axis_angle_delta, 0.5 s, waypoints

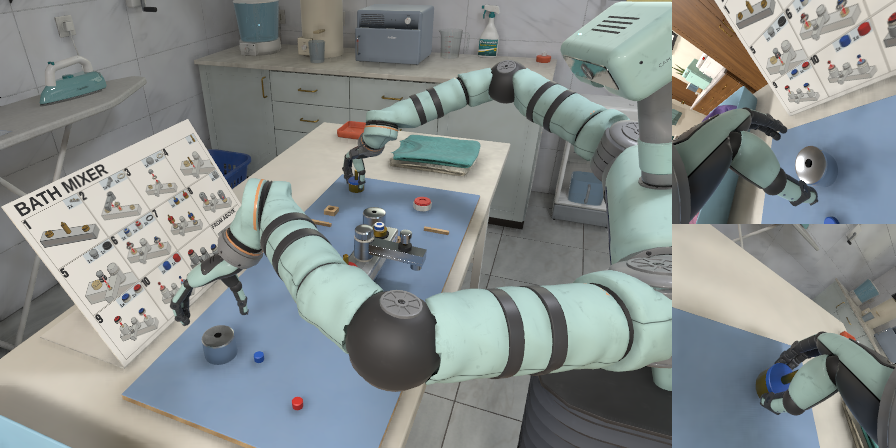R 700 -339 35, 0 0 -100, 80 -60 0, 35, tips 13 15 104, 20 61 105, 6 64 105. L 683 291 95, 0 0 -100, -84 -54 0, 74, tips 13 4 104, 20 -83 105, 6 -82 105. Base. Camera 265 759 587, 36 -79 -50, -92 -40 -3

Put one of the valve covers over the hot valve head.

right position: 0.0 0.0 0.0; gripper: 2.0; thumb: 0.1 1.1 -0.2; index: -0.1 -0.8 -0.1; middle: 0.0 -0.5 -0.1
left position: 0.1 0.1 -2.0; rotation: 0.60 -0.77 -0.23 0.3; gripper: 7.4; thumb: 0.0 0.0 0.0; index: 0.0 0.1 0.0; middle: 0.0 0.0 0.0
